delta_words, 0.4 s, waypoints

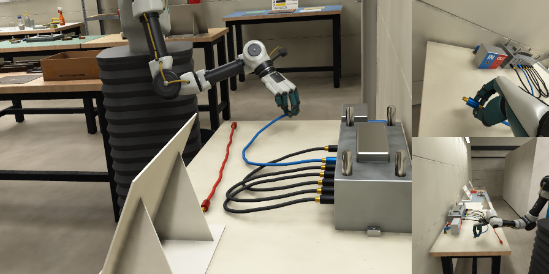R 233 458 1692, 15 99 7, 54 -3 -84, 11, tips 15 31 124, 24 59 126, 6 56 125, -10 43 56, -22 42 51. Base. Camera 521, -3 29 96, 100 9 0

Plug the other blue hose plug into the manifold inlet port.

R left 9 up 13 near 12 tipaway 1 cw 10 tipleft 1 close 11t503525490i498487495m500488494r500501500l500500500 B500500500
